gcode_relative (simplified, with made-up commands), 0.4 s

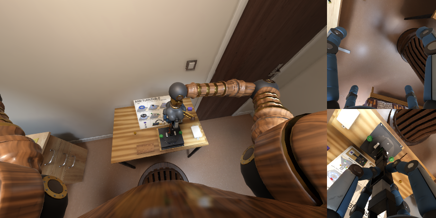R 427 -115 340, 0 0 -100, -3 100 0, 13, tips 0 -16 178, 28 0 178, 0 17 179, -29 0 177. L 0 674 420, 0 -1 -100, 95 -32 1, 195, tips 0 110 179, 110 0 179, 0 -110 179, -110 0 179. Base. Camera 105 -7 988, 54 -7 -84, -13 -99 0

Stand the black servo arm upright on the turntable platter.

T1 G91 G1 X-0.7 Y0.9 Z-7.7 A0.0 B0.0 C0.0 S0.3
